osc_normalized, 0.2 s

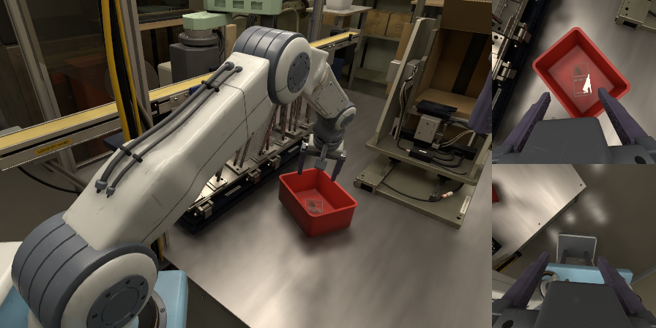R 567 70 603, 0 0 -100, 0 -100 0, 80. L 684 667 176, 8 37 -92, 95 -31 -5, 80. Camera 411 -40 672, 9 84 -54, 100 -9 3

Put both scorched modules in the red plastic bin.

[0.000, 0.000, 0.000, 0.000, 0.000, 0.000, -1.00, -0.029, -0.064, 0.094, 0.000, 0.000, 0.000, -1.00]
